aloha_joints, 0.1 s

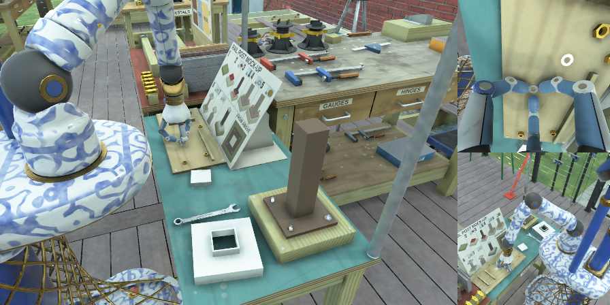R joints -37 52 12 113 -30 19 94, 335 301 770, -1 0 -100, 94 -35 -1, 20, tips 0 -18 132, 16 9 133, -15 9 133. Torso joints 579. Base. Camera 224 -611 1349, 25 78 -57, 95 -31 -2
[-0.646, 0.907, 0.213, 1.970, -0.531, 0.323, 1.645, 0.14, 0.000, -0.018, 0.132, 0.016, 0.009, 0.133, -0.015, 0.009, 0.133, 0.579, 0.000, 0.000, 0.000]

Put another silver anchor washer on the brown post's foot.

[-0.646, 0.908, 0.213, 1.970, -0.531, 0.323, 1.645, 0.10, 0.000, -0.014, 0.132, 0.013, 0.008, 0.133, -0.012, 0.007, 0.133, 0.579, 0.000, 0.000, 0.000]
